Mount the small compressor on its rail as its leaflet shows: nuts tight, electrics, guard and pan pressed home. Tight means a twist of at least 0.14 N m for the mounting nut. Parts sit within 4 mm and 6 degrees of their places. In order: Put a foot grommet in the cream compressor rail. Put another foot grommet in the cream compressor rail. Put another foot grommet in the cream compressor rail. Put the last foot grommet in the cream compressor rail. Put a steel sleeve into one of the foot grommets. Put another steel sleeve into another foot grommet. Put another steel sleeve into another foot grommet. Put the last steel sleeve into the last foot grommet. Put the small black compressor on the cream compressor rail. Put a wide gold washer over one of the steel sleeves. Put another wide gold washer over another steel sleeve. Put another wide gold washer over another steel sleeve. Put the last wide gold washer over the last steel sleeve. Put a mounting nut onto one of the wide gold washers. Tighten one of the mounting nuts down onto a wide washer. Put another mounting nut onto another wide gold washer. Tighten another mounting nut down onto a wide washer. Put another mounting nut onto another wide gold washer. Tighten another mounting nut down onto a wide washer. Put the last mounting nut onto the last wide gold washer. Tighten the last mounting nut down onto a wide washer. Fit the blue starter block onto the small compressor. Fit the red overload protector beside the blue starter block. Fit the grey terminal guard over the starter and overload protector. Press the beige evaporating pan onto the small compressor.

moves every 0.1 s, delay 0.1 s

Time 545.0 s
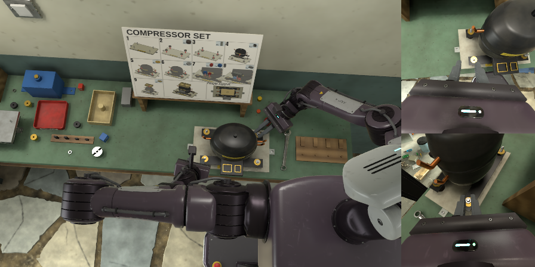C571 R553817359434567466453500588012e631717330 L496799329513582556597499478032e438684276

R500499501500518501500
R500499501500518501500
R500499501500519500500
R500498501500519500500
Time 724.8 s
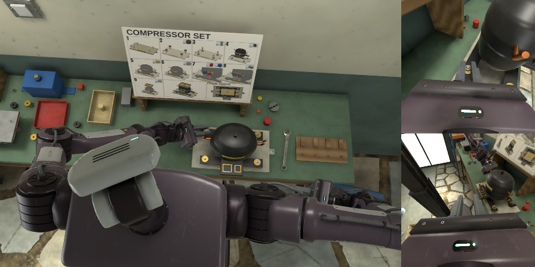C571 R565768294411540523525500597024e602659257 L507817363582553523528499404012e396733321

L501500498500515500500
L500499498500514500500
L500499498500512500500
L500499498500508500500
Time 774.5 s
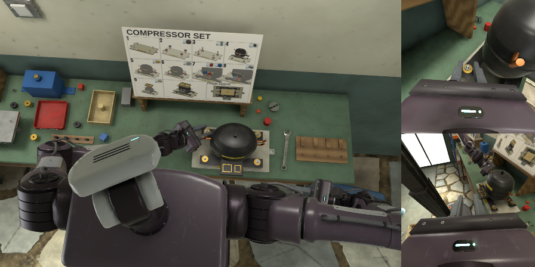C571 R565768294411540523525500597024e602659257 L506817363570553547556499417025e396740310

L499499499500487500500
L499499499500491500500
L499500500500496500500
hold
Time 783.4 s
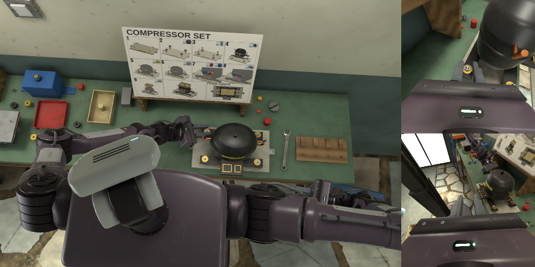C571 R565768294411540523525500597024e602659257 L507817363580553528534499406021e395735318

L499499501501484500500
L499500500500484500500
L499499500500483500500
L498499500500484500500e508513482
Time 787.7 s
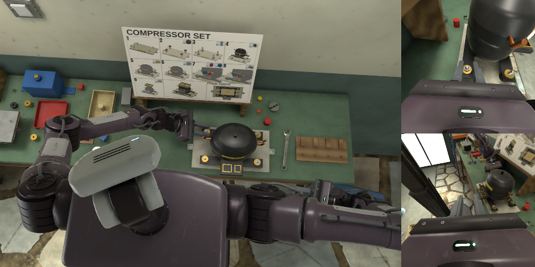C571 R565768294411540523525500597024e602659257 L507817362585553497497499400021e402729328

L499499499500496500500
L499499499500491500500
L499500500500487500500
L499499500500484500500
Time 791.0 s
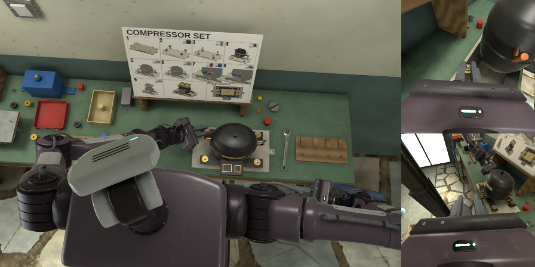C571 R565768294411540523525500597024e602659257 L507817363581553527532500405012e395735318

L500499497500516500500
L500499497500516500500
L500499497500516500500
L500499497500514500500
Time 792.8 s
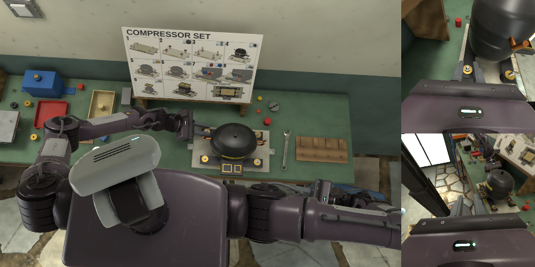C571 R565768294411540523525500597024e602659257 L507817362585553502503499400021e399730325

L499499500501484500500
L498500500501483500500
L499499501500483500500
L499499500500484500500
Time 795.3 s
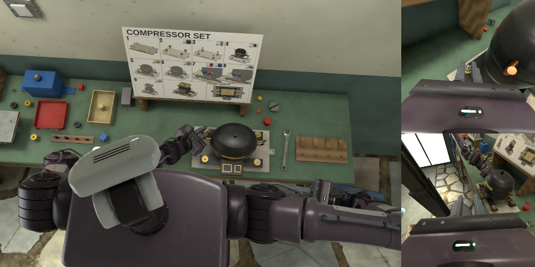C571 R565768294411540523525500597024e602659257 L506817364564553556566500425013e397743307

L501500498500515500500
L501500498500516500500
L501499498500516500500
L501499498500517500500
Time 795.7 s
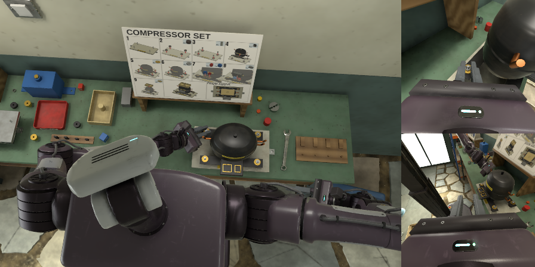C571 R565768294411540523525500597024e602659257 L506817363574553542550499413012e395739312

L501499497500517500500
L501499497500517500500
L501499497501517500500
L501499497501517499500
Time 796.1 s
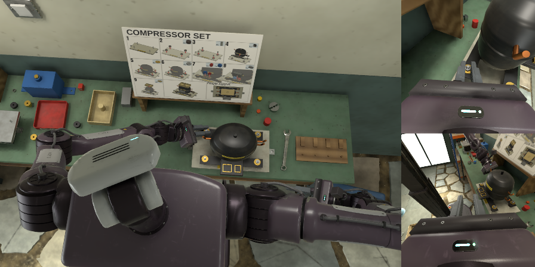C571 R565768294411540523525500597024e602659257 L507817363582553520524500403012e396733321

L501499497500518499500
L500499497500517500500
L500499497500514500500
L500499498500510500500
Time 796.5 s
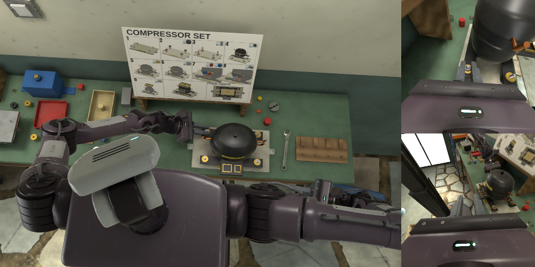C571 R565768294411540523525500597024e602659257 L507817363585553502503499400012e399730326

hold
hold
L500499498500502499514
L500499498500502499509
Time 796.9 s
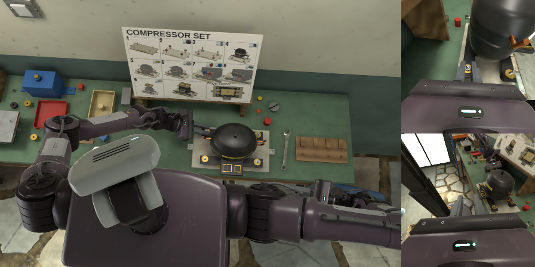C571 R565768294411540523525500597024e602659257 L507817362585553498498499400013e401729328

L500499498500501500500
hold
hold
L499500501500496500500
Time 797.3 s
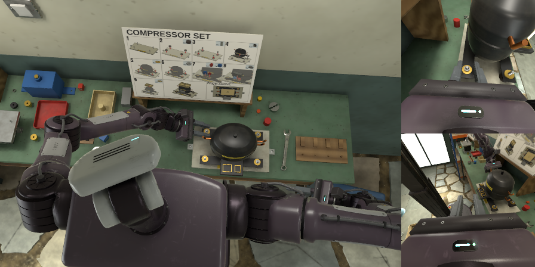C571 R565768294411540523525500597024e602659257 L507817362585553497497499400022e402729328

L499500501500491500500
L498499500500487500500
L498499500501484500500
L499499500501484499500
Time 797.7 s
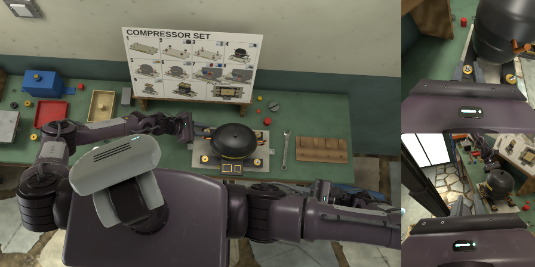C571 R565768294411540523525500597024e602659257 L507817363584553513516500401022e397732323

L499499500500484499500
L499499500500483500500
L499499501500483500500
L499499500500484500500
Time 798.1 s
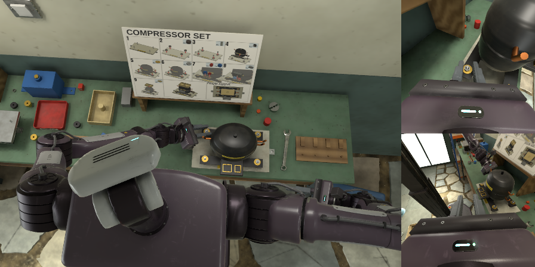C571 R565768294411540523525500597024e602659257 L507817363578553533540499408022e395737316

L498499500501484500500
L499499500501483500500
L499499500500484500500
L499499499500486500500
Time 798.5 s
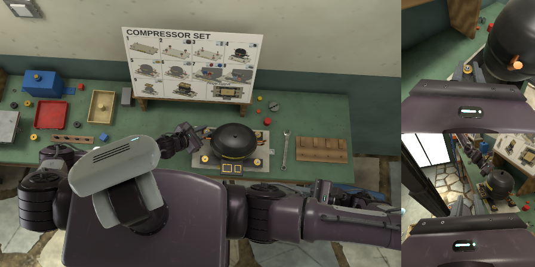C571 R565768294411540523525500597024e602659257 L507817363567553552561499421022e396742309

L498499499500489500500
L498499499500494500500
hold
hold
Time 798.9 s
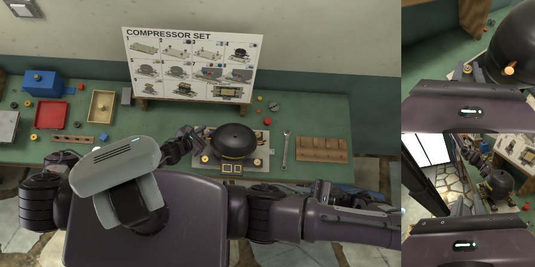C571 R565768294411540523525500597024e602659257 L506817364561553559569500428022e398744306

L499500499500500500479
hold
hold
hold
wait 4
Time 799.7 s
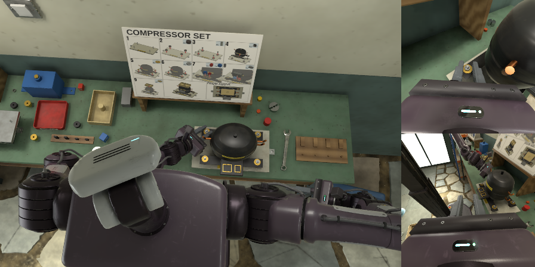C571 R565768294411540523525500597024e602659257 L506817364561553559570500428014e398744306

L500499498500501499500
L501499498500505499500
L501499498500509500500
L501499498500514500500
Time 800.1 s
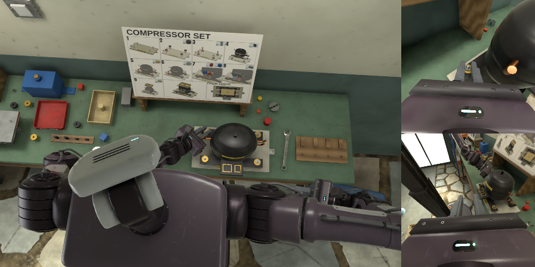C571 R565768294411540523525500597024e602659257 L506817364563553556566500425014e397742308

L501499498500517499500
L501499498500517499500
L501499497500517500500
L500499497500517500500
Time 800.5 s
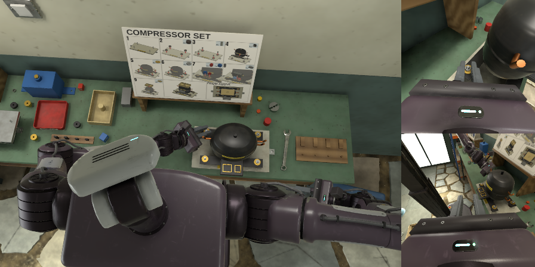C571 R565768294411540523525500597024e602659257 L507817364575553539546499411013e395737315

L500499497501516500500
L500499497501516500500
L500500497500516500500
L500500497500516500500
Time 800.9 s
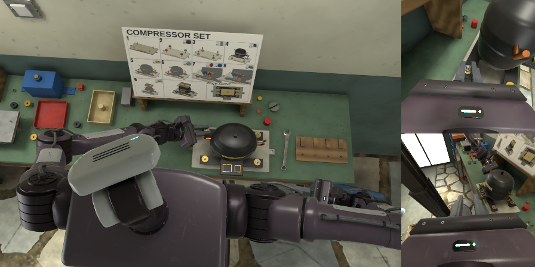C571 R565768294411540523525500597024e602659257 L507817363583553518522500402012e397733322

L500500497500515500500
L499500497500513500500
L499500498500512500500
L499500498500508500500
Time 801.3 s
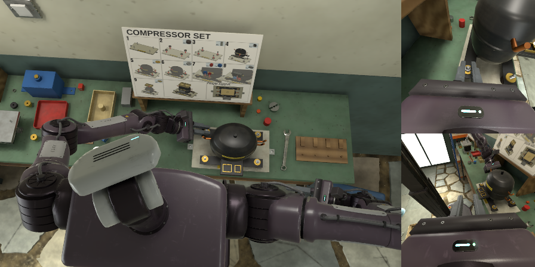C571 R565768294411540523525500597024e602659257 L507817363585552501501499400012e401729327

hold
hold
L498500498500501500515
L498500498500501500510
hold
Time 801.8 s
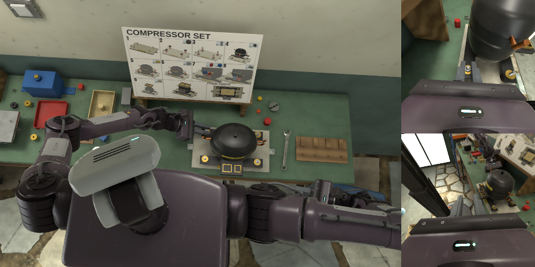C571 R565768294411540523525500597024e602659257 L507817362585552498498500400012e402729328

hold
L499499500
hold
hold
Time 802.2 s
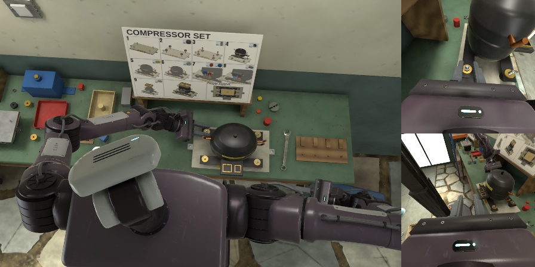C571 R565768294411540523525500597024e602659257 L507817362585552497497500400022e402729328

hold
hold
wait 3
L498499499
hold
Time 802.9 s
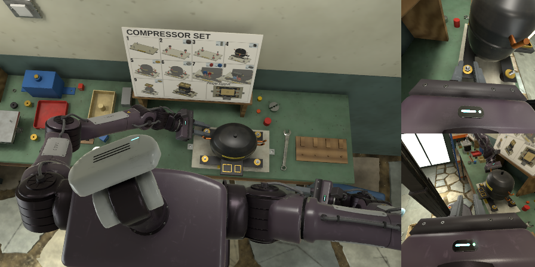C571 R565768294411540523525500597024e602659257 L507817362585552497497500400022e402729328

hold
hold
L494496499
L487491499
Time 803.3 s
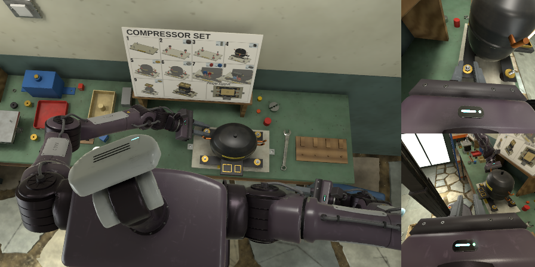C571 R565768294411540523525500597024e602659257 L506816362585552497497500400022e401728328

L476486499500500501500
L468483498500500503538
L463481496500500504500
L461482492500499506500e464482493
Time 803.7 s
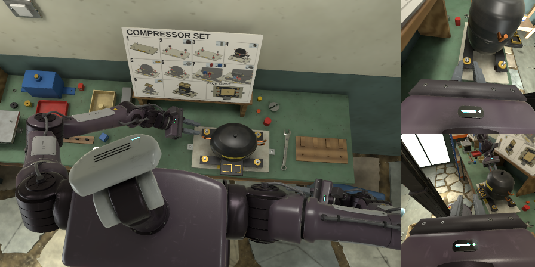C571 R565768294411540523525500597024e602659257 L496810362583555497497500400022e391724328

L461482491501499507500
L461482490501500508500
L460484492500500509500
L459486494500501509500
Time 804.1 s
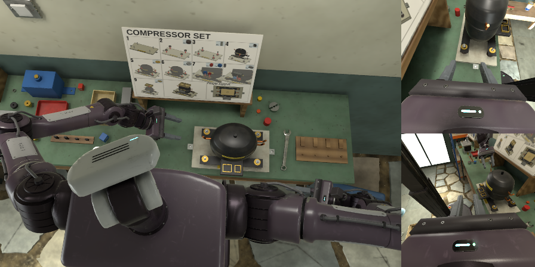C571 R565768294411540523525500597024e602659257 L476802358575566499498500400060e372712323

L457489497500502509500
L456491499500502510500
L456491500501503510500
L455492501501503510500
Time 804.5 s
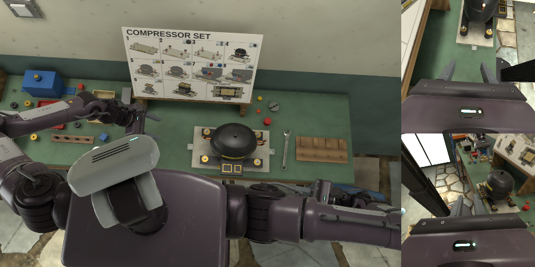C571 R565768294411540523525500597024e602659257 L456797357564577498495501400060e362702319

L455492501500503511500
L455492500500503511500
L455492501501503510500
L455492502501503510500
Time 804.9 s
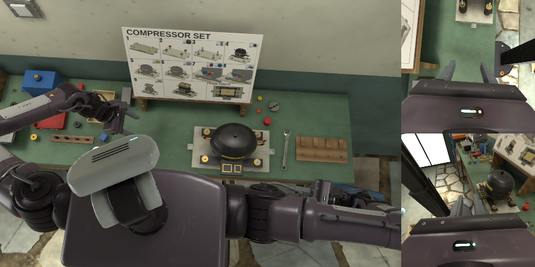C571 R565768294411540523525500597024e602659257 L436794358551586496491501400060e356694314

L455492501501503511500
L456492501501503511500
L457492502500502510500
L461493502500502509500
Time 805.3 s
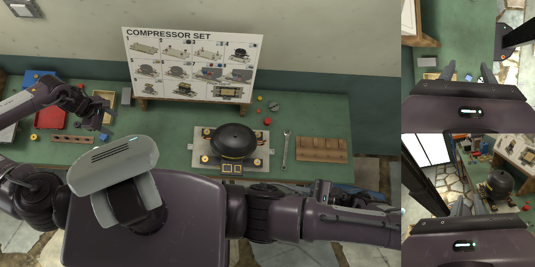C571 R565768294411540523525500597024e602659257 L417790359536593496487500401060e353689309

L470495501501502507500
L481497500500501505500
L491498499
hold
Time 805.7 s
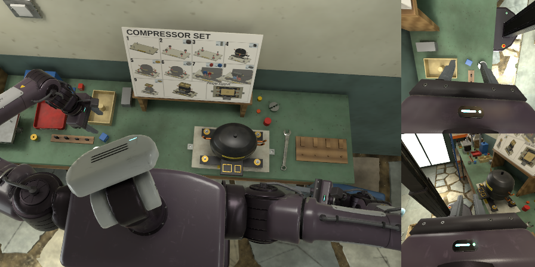C571 R565768294411540523525500597024e602659257 L407789360529596495485500401060e351687308

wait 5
L500500499
hold
hold
L497500499501498500461
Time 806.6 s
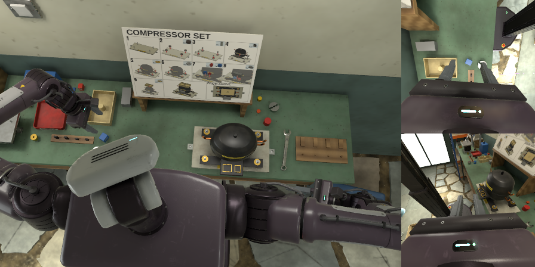C571 R565768294411540523525500597024e602659257 L408789360529596495485499401060e351687308

L493499500501495499500
L487498502501491498500
L483498504501487498500
L481498505502485497500
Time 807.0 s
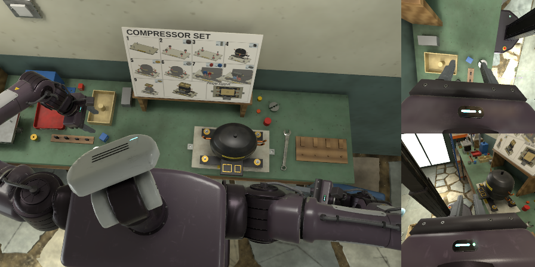C571 R565768294411540523525500597024e602659257 L403788361531595500499501400050e349686303

L480498506502485497500
L479498506502484497500
L480498506502484497500
L480498505501484497500
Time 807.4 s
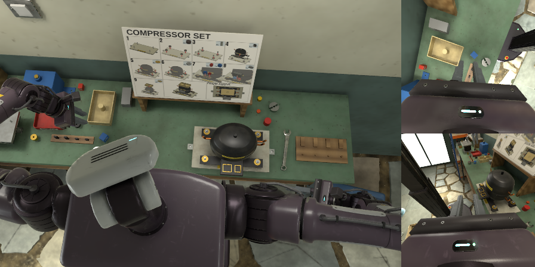C571 R565768294411540523525500597024e602659257 L394788364534593511523503403021e346685295

L480498505501484497500
L479498506502484497500
L479498505502484497500
L479498505502484497500
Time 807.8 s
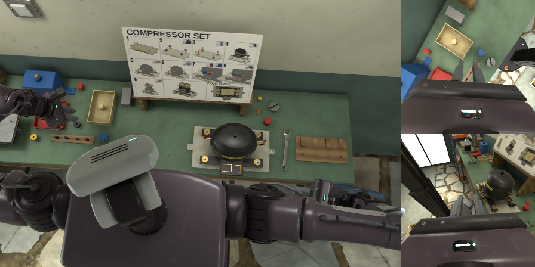C571 R565768294411540523525500597024e602659257 L386787366535592520544503410021e345684291

L480497505502484497500
L480497505502485497500
L479498505502485497500
L479498505502484497500
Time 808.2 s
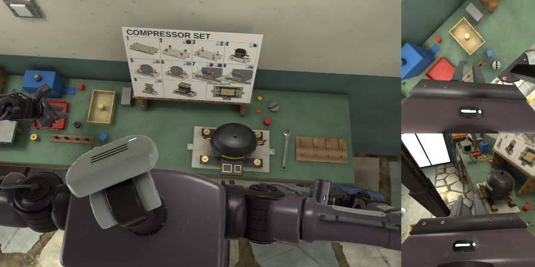C571 R565768294411540523525500597024e602659257 L375786369532589532567503425021e344682285

L478498505501484497500
L479499505501484497500
L478499507502484497500
L477500508503484498500
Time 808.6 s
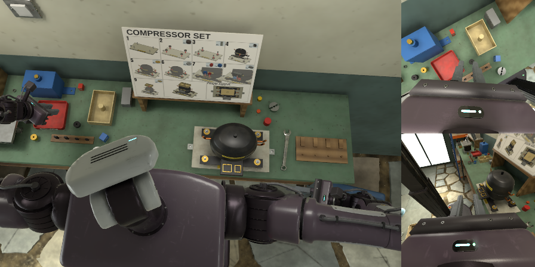C571 R565768294411540523525500597024e602659257 L366786373527587541583500445021e343681282

L476501509503484499500
L475501510503484500500
L475502511504484500500
L476502510504485500500
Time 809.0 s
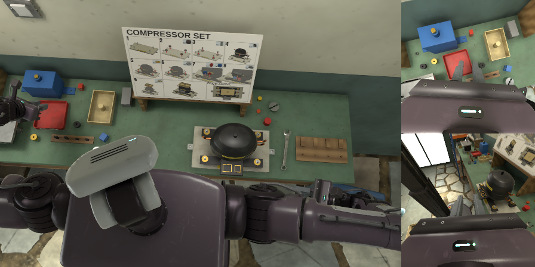C571 R565768294411540523525500597024e602659257 L355787377517584551594501467021e343681282

L475502509504485500500
L475501510504484499500
L475502510503484500500
L474502510503484500500
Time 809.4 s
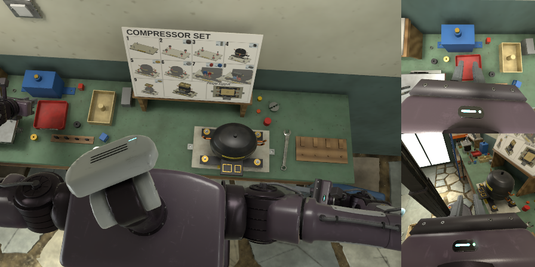C571 R565768294411540523525500597024e602659257 L343788382504581558600502491021e344683284

L474501510504484500500
L474501509504484500500
L474501509503484500500
L474502510503485500500
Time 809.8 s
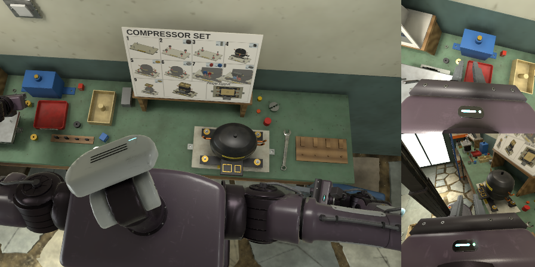C571 R565768294411540523525500597024e602659257 L331789387489578561599501516021e344685287

L473504512503486500500e504506518
L472507517503488500500
L471507523503489501500
L471511523502491501500
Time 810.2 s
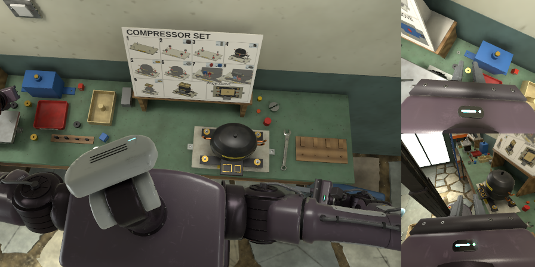C571 R565768294411540523525500597024e602659257 L318792395477576561594500535021e347689296

L473510522502493501500
L480508516501495501500
L488504509501497501500
L494501503
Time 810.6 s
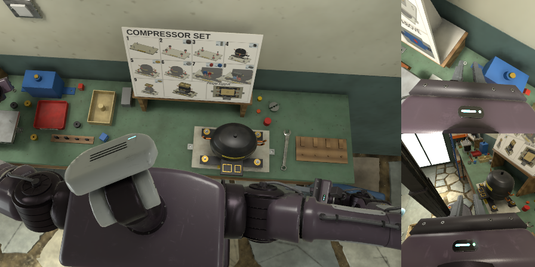C571 R564768294411540523525500597024e602659257 L309796403472574561591500542021e353696306

L498499499500499500500
L501499499
L501499499
hold
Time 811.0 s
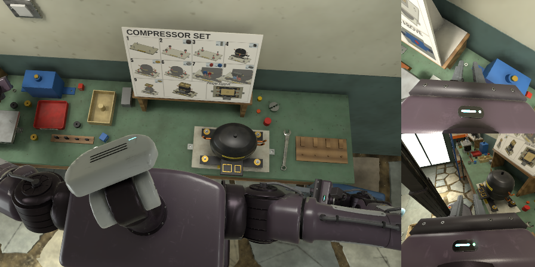C571 R565768294411540523525500597024e602659257 L309796403471574561590500543021e353697307

hold
R500500499
R500502499e500503500 Le500499502
R500504499e500505500 L500498499e499500501
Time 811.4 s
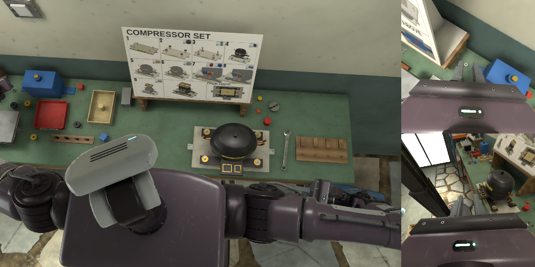C571 R564768294411540523525500597024e602660257 L309796403471574561590500543021e353696307

R500506499e500507500 Le498503498
R501508498e500509500 Le497504497
R501510499e500511500 Le496504496
R500512499e500513500 Le496505495
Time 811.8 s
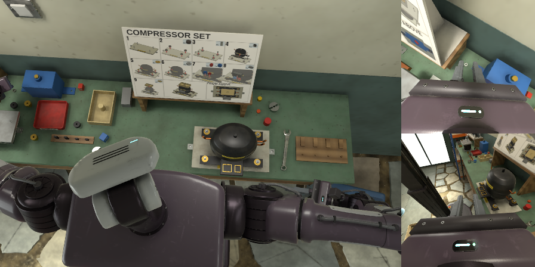C571 R565772294411540523525500597024e602663257 L309796404471574561590500543021e351698305

R500514499e500515500 Le496507495
R500515499e500516500 Le496508494
R500517499e500517500 Le496509493
R501518499e500519500 Le496510493
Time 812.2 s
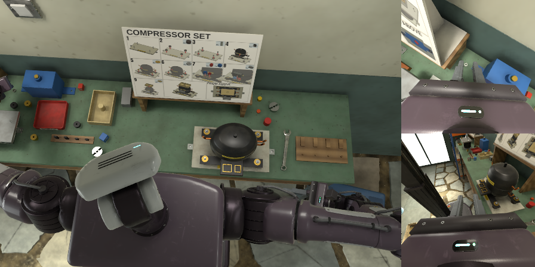C571 R564779294411540523525500597024e602670257 L309796403471574561590500543021e349701302

R501519499e500520500 Le496511493
R500520499e500521500 Le496512492
R500521499e500521500 Le496514492
R500521499e500522500 Le497515492
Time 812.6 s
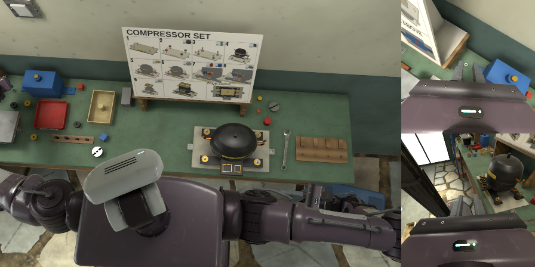C571 R564788294411540523525500597024e602680257 L309796403471574561590500543021e347706298

R500521499e500522500 L500498499e497515493
R500521499e500522500 Le497516493
R501521499e500522500 Le498516494
R501520499e500521500 Le498516495
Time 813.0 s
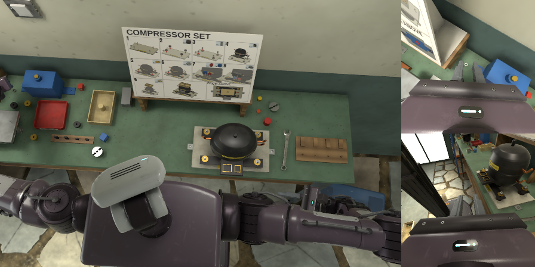C571 R564798294411540523525500597024e602690257 L309796403471574561590500543021e346713294

R500520499e500520500 Le499516495
R500519499e500519500 Le499516496
R500518499e500518500 L500500499e499515497
R501516499e500517500 Le499514497
